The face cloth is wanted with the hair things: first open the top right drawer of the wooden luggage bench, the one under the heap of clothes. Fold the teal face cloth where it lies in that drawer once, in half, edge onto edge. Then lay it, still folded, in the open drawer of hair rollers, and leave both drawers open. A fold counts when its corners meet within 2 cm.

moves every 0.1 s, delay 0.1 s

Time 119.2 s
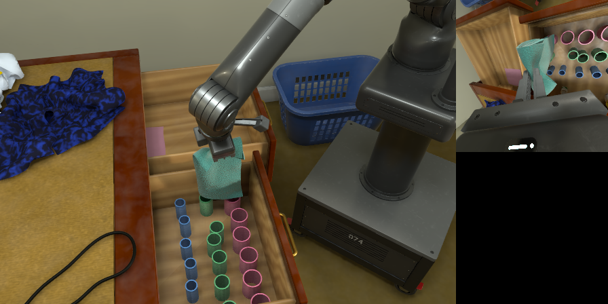C547 R497680419503591542529540413008e562585457

R499507503499500500500
R500508498498500500500
R501508493498500499500
R501507490498500499500
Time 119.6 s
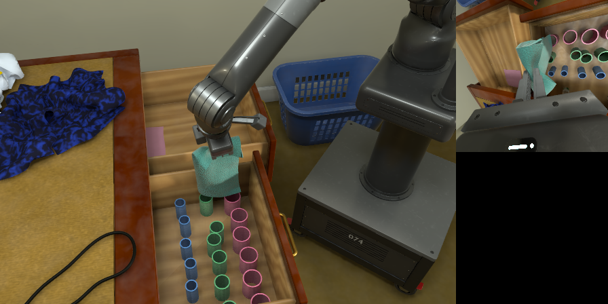C547 R496683421503591540529538412008e561585459

R502508487498501500500
R503509486498501500500
R503510484497501499500
R503512483497501499500
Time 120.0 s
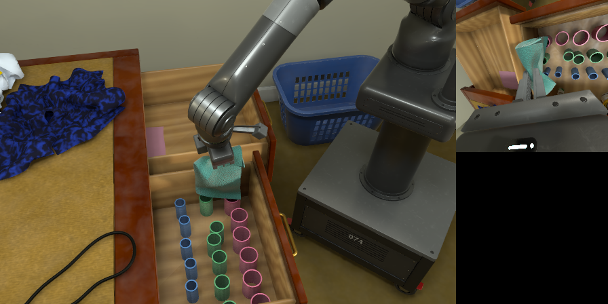C547 R497686417504592538529535411008e560588457

R503514481496502499500
R503515480495501499500
R503517480494501499500
R504518480495501499500
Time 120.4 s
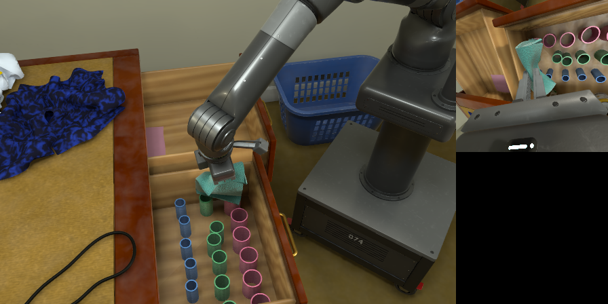C547 R498693408506594533528530409008e559594454

R504519481495502498500
R503519481494502498500
R502520483494502499500
R503521484494501499500
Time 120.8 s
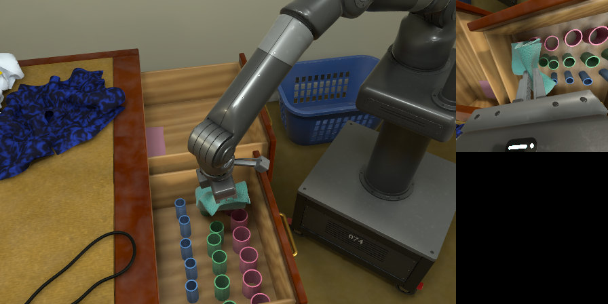C547 R500700401509596526527523407008e557601451

R503519485495501499500
R502516487496502499500
R501509492
R500503498498500500500
